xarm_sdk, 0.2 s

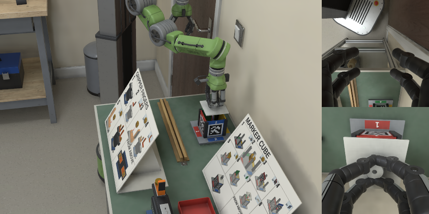R 486 -427 950, 4 -1 -100, -54 84 -3, 0, tips 20 -2 144, 18 5 144, -18 2 145, -18 -5 146. L 227 -37 1041, 0 0 -100, 88 47 0, 49, tips 18 33 146, 18 -33 146, -18 -33 146, -18 33 146. Base. Camera 697 -1882 2025, -23 76 -60, 95 30 2
right.set_servo_cartesian([485.9, -427.3, 950.4, -178.3, 1.5, -147.0])
right.set_gripper_position(0)
right.move_thumb(19.6, -2.0, 144.1)
right.move_index(18.4, 4.7, 143.8)
right.move_middle(-18.4, 1.9, 144.5)
right.move_ring(-18.4, -4.7, 145.5)
left.set_servo_cartesian([227.4, -37.0, 1041.3, -180.0, 0.0, 118.0])
left.set_gripper_position(333)
left.move_thumb(18.4, 32.6, 146.4)
left.move_index(18.4, -32.8, 146.4)
left.move_middle(-18.4, -32.8, 146.4)
left.move_ring(-18.4, 32.8, 146.4)
base.move(0.0, 0.0, 0.0)

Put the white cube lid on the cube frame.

right.set_servo_cartesian([486.0, -427.1, 949.3, -178.4, 1.5, -146.5])
right.move_thumb(17.9, 14.0, 134.1)
right.move_index(18.4, -19.7, 129.3)
right.move_middle(-18.4, -24.0, 128.1)
right.move_ring(-18.4, 24.5, 127.3)
left.set_servo_cartesian([227.2, -36.9, 1041.3, -180.0, 0.0, 118.0])
left.move_thumb(18.4, 32.7, 146.4)
left.move_index(18.4, -33.1, 146.4)
left.move_middle(-18.4, -33.1, 146.4)
left.move_ring(-18.4, 33.1, 146.4)
